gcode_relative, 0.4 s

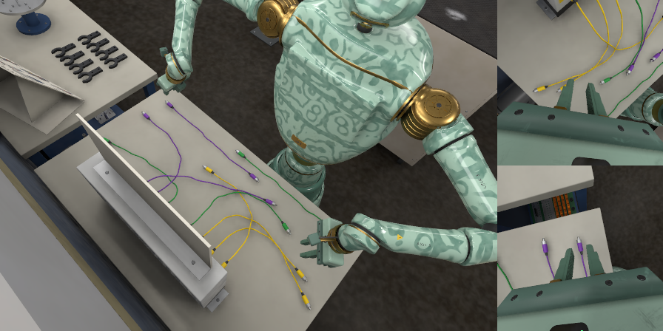R 279 -505 103, -1 -43 -90, -100 -1 2, 25. L 404 235 158, 24 -33 -91, -80 -60 0, 24. Base. Camera 715 209 982, -41 -28 -87, -69 72 9

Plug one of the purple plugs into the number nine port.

T1 G91 G1 X0.5 Y3.3 Z-45.2 A0.0 B-0.4 C0.4 S24.7
T2 G91 G1 X-36.7 Y-84.8 Z-18.5 A0.0 B0.1 C-7.8 S24.4
